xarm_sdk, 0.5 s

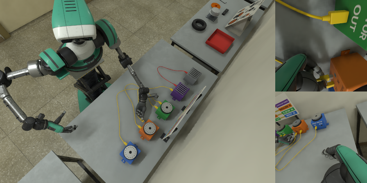R 328 -353 190, -14 81 -57, 96 -4 -29, 96, tips 15 -12 123, 21 106 124, 4 106 125, -13 107 122, -28 104 102. L 633 27 44, 63 -78 -5, 3 -4 100, 0, tips 15 -37 124, 16 -59 125, 6 -45 63, -10 -43 56, -22 -42 51. Base. Camera 763 -295 1207, -25 36 -90, 71 70 9
right.set_servo_cartesian([327.5, -352.5, 190.3, -152.6, -50.3, 65.9])
right.set_gripper_position(850)
right.move_thumb(15.0, -12.0, 123.1)
right.move_index(21.1, 105.7, 124.2)
right.move_middle(4.0, 106.2, 125.3)
right.move_ring(-12.5, 106.7, 121.6)
right.move_little(-28.1, 104.4, 102.2)
left.set_servo_cartesian([633.3, 27.3, 44.1, 92.8, 0.1, 39.0])
left.set_gripper_position(2)
left.move_thumb(15.0, -37.0, 123.9)
left.move_index(15.7, -59.4, 124.8)
left.move_middle(6.1, -45.1, 63.2)
left.move_ring(-10.2, -43.4, 55.7)
left.move_little(-22.0, -42.3, 50.9)
base.move(0.0, 0.0, 0.0)

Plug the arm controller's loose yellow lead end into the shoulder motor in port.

right.set_servo_cartesian([327.5, -352.4, 190.4, -152.6, -50.4, 65.9])
right.move_thumb(14.9, -11.9, 123.1)
left.set_servo_cartesian([651.3, 28.9, 45.6, 92.8, 0.1, 39.1])
left.set_gripper_position(0)
left.move_thumb(15.5, -44.6, 121.6)
left.move_index(16.8, -51.1, 122.0)
left.move_middle(6.1, -45.1, 62.2)
left.move_ring(-10.4, -43.2, 55.8)
left.move_little(-21.4, -41.8, 51.1)
base.move(0.1, 0.0, 0.0)
